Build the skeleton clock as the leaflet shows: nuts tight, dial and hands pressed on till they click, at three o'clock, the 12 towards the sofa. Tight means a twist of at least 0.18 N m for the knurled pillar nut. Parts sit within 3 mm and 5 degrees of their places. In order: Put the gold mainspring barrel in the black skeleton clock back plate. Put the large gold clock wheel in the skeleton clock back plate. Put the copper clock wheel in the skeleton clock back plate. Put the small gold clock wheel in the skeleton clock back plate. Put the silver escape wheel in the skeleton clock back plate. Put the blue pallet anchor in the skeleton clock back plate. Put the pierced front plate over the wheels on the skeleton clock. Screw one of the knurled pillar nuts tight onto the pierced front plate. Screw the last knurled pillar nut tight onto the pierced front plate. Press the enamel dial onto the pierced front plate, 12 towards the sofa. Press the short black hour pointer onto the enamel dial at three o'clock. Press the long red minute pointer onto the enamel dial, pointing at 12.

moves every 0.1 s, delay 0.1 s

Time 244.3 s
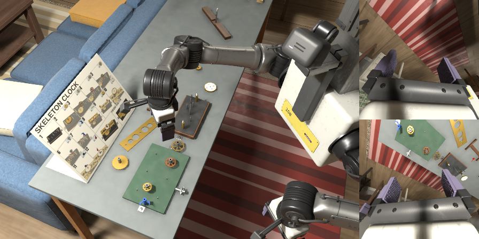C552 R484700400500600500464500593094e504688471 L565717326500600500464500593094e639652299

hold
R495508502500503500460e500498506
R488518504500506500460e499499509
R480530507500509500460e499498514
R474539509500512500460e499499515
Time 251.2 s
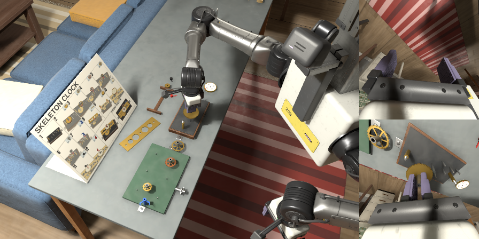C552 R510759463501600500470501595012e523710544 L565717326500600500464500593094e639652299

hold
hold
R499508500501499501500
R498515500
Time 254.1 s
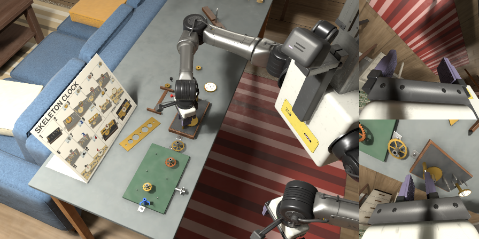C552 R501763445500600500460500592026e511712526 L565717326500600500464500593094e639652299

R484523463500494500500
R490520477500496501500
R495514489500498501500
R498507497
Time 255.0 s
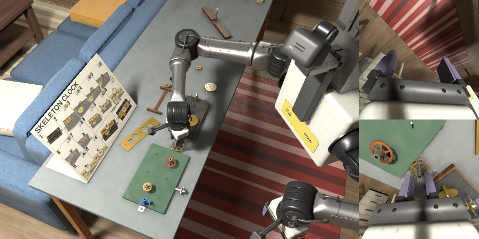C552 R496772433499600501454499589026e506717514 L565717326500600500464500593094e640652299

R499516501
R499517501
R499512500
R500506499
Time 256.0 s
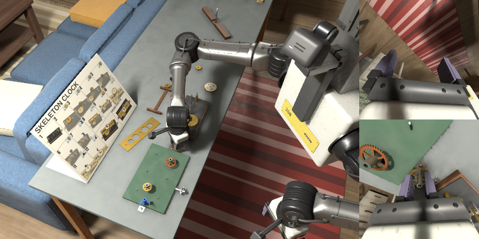C552 R496778433500600500454500589025e507720514 L565717326500600500464500593094e640652299

hold
hold
hold
R500499500
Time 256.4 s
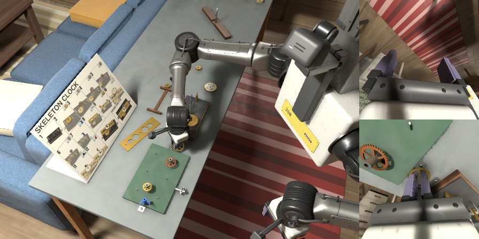C552 R496778433500600500454500589011e507720514 L565717326500600500464500593094e640652299

R500496500500500500496
R500490500
R500486501
R500485500
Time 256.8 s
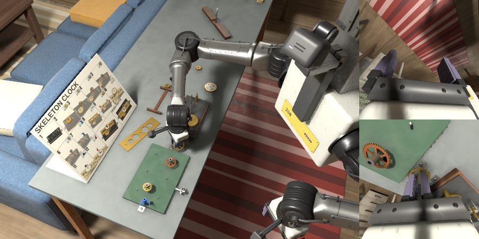C552 R496775434499600500454500589011e507718514 L565717326500600500464500593094e640652299

R500487500
R500491500
R500496500
hold
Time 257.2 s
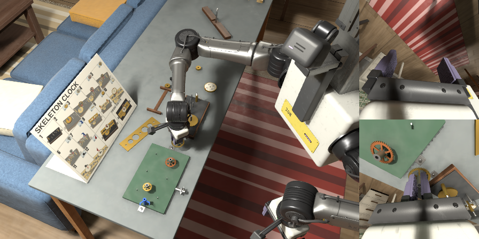C552 R496771434500600500454500589011e507717514 L565717326500600500464500593094e640652299

hold
R500492501
R501483505500501499500
R504475514500502499500
R509472526500504500500
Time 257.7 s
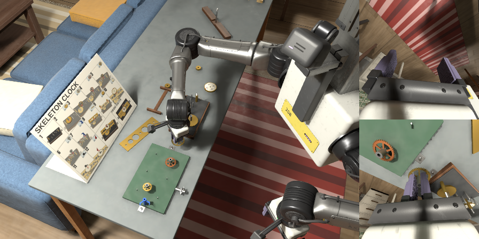C552 R496766435500600500455500589011e507714517 L565717326500600500464500593094e640652299

R513473538500505500500e517484539
R516476547500506500500
R517480552500506499500
R518484552500506499500
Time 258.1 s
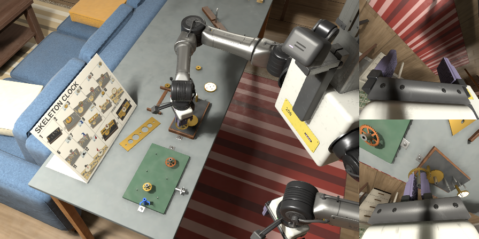C552 R502755451500600499462501592011e517709535 L565717326500600500464500593094e639651299

R516488548500505499500
R513493540501504499500
R509500528501503499500
R506505516
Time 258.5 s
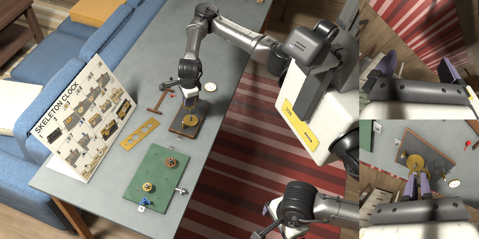C552 R508751470501600499468501595011e529708550 L565717326500600500464500593094e639651299

R503505507
hold
hold
hold
R499502500500500501500
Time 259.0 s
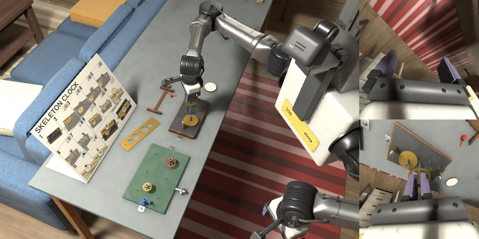C552 R509753473501600500469501595011e531708552 L565717326500600500464500593094e639651299

R499505500
R500507501
R500508500
R500510500
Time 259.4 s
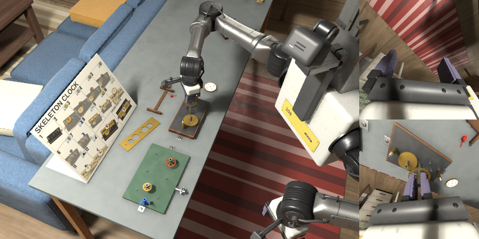C552 R509755473500600500469500595011e531709552 L565717326500600500464500593094e639651299

R500513500
R500515500
R500515500
R500515500
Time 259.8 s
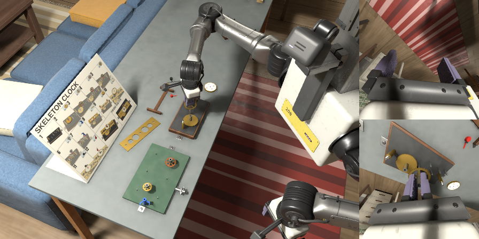C552 R509760473500600500469500595011e531711552 L565717326500600500464500593094e639651299

R500514500
R500514500
R500515500
R499515500
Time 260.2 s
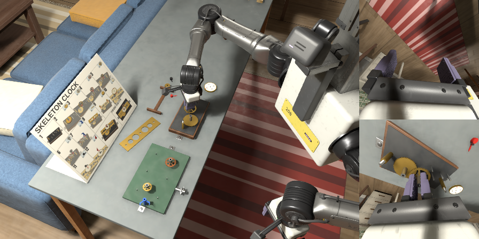C552 R509767473500600500469500595011e531713551 L565717326500600500464500593094e639651299

R500514500
R500511500
R499507500
R499503500
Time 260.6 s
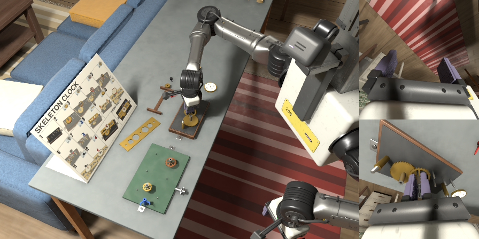C552 R509772473500600500469500595011e530715551 L565717326500600500464500593094e639651299

hold
hold
R499501500500500501515
hold
hold
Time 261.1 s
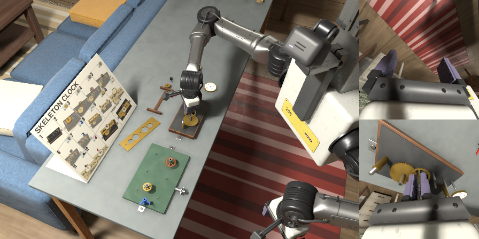C552 R509772473500600500469500595011e530715551 L565717326500600500464500593094e639651299

hold
hold
hold
hold
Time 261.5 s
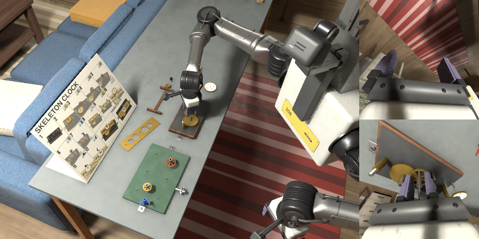C552 R508773473499600500469500595026e530715551 L565717326500600500464500593094e639651299

hold
R501495500
R501487500
R499475498e499489501
R497463494e495484497
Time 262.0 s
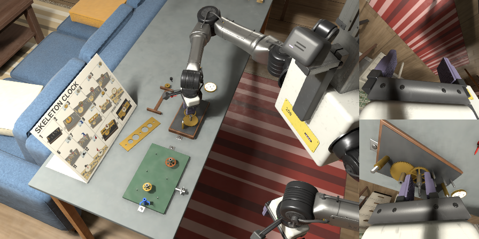C552 R509769473499600500469500595026e530713551 L565717326500600500464500593094e639652299

R493462481500498500500
R488471463500497499500
R483488449500496499500
R481502443500496500500
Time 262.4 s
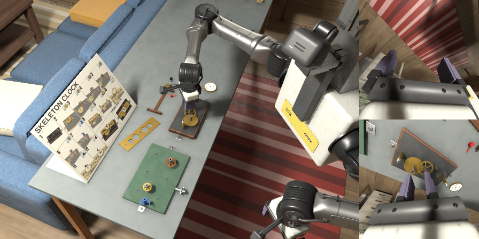C552 R505756462500600500466500594026e520709540 L565717326500600500464500593094e639652299

R482512443500496500500
R482516443500496500500
R482516443500496500500
R481516443499496501500e479505443
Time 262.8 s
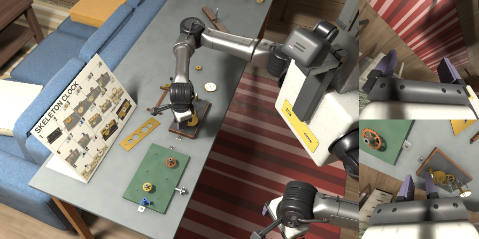C552 R497760438500600500461500592026e507712516 L565717326500600500464500593094e639652299

R483516446499496501500 Le501501500
R485515454500496501500
R488513464500497500500
R491514476500498500500
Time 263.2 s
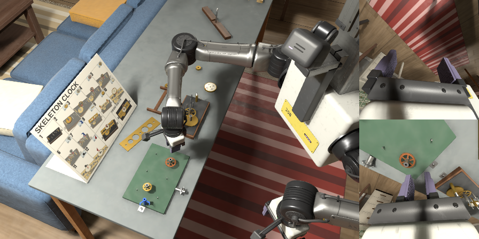C552 R491766417500600500456500590026e502713496 L565717326500600500464500593094e639652299

R495509487
hold
hold
R500501501
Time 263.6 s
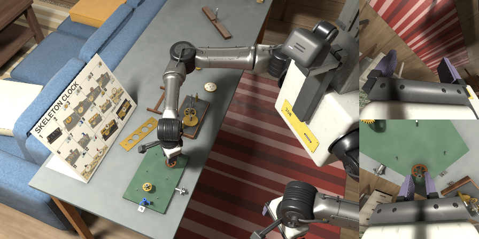C552 R489769412500600500455500589026e501715493 L565717326500600500464500593094e640652299

hold
hold
R499507500
R499514500
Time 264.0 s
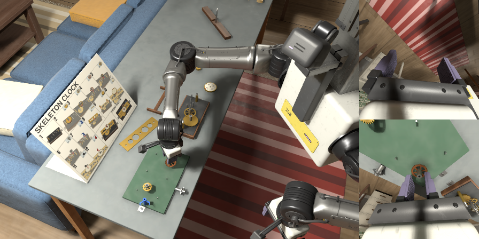C552 R489769412500600500455500589026e501715493 L565717326500600500464500593094e640652299

R499517500
R500513500
R500508499
hold
